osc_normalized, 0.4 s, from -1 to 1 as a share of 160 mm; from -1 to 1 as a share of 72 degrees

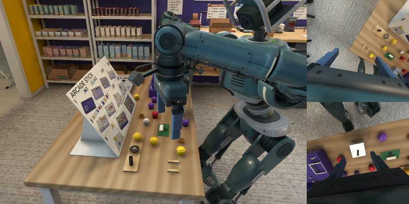R 299 -114 105, 0 0 -100, 31 95 0, 74. L 500 302 267, 0 0 -100, 0 -100 0, 110. Base. Camera 646 730 572, -21 -85 -49, -97 25 0

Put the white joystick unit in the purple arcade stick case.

[0.007, -0.002, -0.178, 0.000, 0.000, -0.014, -0.35, 0.000, 0.000, 0.000, 0.000, 0.000, 0.000, -1.00, 0.000, 0.000, 0.000]
